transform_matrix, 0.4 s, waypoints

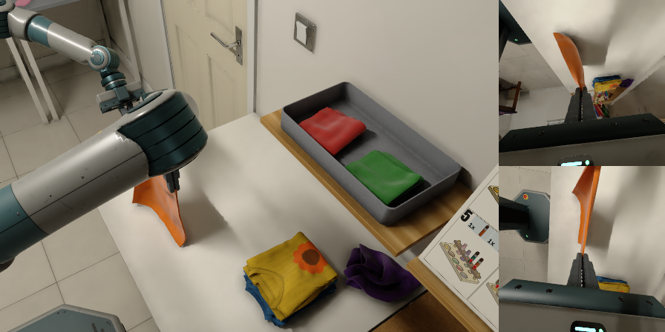R 538 -68 255, -1 0 -100, 100 0 -1, 3. L 537 139 246, 0 -76 -65, 100 0 0, 3. Base. Camera 304 -800 1115, 37 58 -73, 84 -54 0
right matrix: 0.000 1.000 -0.005 0.538 1.000 0.000 -0.002 -0.068 -0.002 -0.005 -1.000 0.255; gripper: 0.003
left matrix: -0.003 1.000 0.003 0.537 0.646 0.004 -0.763 0.139 -0.763 0.000 -0.646 0.246; gripper: 0.003
base: 0.000 0.000 0.000

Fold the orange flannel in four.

right matrix: -0.009 1.000 0.000 0.583 1.000 0.009 -0.006 -0.073 -0.006 0.000 -1.000 0.215; gripper: 0.005
left matrix: -0.003 1.000 0.004 0.587 0.642 0.005 -0.767 0.143 -0.767 0.001 -0.642 0.206; gripper: 0.002
